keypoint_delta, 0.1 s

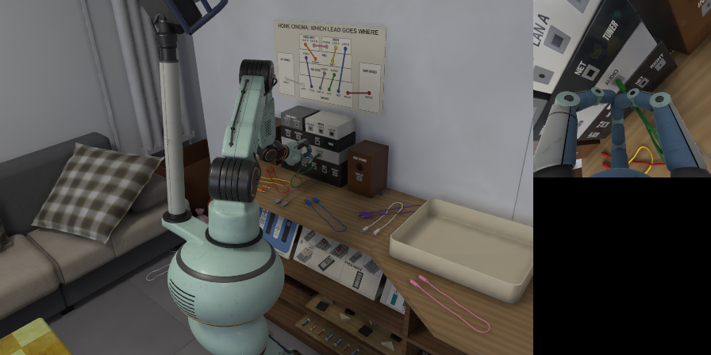R 120 779 1702, 69 42 59, -20 89 -40, 5, tips 0 -18 139, 4 -5 132, -5 -5 133. Base. Camera 923, -3 45 89, 100 7 0

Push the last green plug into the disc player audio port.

R465491483519494482498528475t500499494i513515500m487515500 B499500500
